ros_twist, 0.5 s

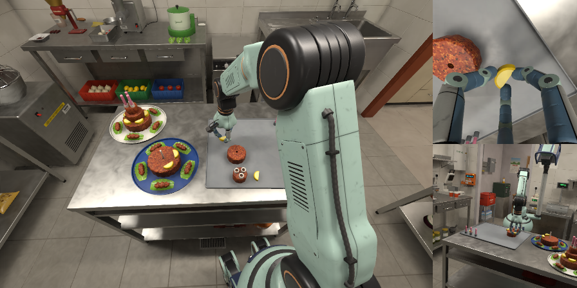R 502 -16 924, 0 -1 -100, 100 -6 0, 24, tips 0 -21 147, 16 11 147, -16 11 146. Base. Head -20 52. Camera 45 185 1497, 59 -21 -78, -34 -94 0

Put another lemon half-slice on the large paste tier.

twist: {linear: {x: -0.028, y: 0.223, z: 0.080}, angular: {x: 0.00, y: -0.01, z: -0.59}}
gripper: {position: 0.008}
thumb: {thumb_x: 0.000, thumb_y: 0.000, thumb_z: 0.000}
index: {index_x: 0.002, index_y: -0.002, index_z: -0.001}
middle: {middle_x: -0.002, middle_y: -0.003, middle_z: 0.000}
cmd_vel: {linear: {x: 0.000, y: 0.000}, angular: {z: 0.000}}
head: {pan: 0.00, tilt: 0.00}
